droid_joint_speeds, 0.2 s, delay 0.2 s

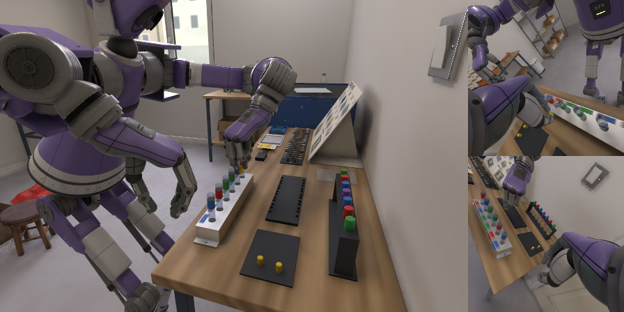R joints 97 102 -61 138 -88 54 -171, 376 -286 984, 0 0 -100, 87 50 0, 19, tips 15 30 125, 21 64 125, 4 64 125, -12 64 122. L joints 112 28 -81 100 114 -75 -58, 414 -24 939, 2 -1 -100, 58 81 1, 0, tips 15 -35 124, 17 -56 125, 7 -44 64, -10 -42 57. Torso joints 379. Base. Camera 588 -564 1190, -31 88 -37, 95 32 -2

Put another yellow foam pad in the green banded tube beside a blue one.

[0.00, 0.00, 0.00, -0.01, 0.00, 0.00, -0.01, 0.80, 0.000, 0.000, 0.000, 0.000, 0.000, 0.000, 0.000, 0.000, 0.000, 0.000, 0.000, 0.000, -0.10, 0.15, 0.00, 0.19, -0.06, 0.01, -0.07, 1.00, 0.000, 0.000, 0.000, 0.000, 0.000, 0.000, 0.000, 0.000, 0.000, 0.000, -0.005, -0.005, 0.000, 0.000, 0.000, 0.00]
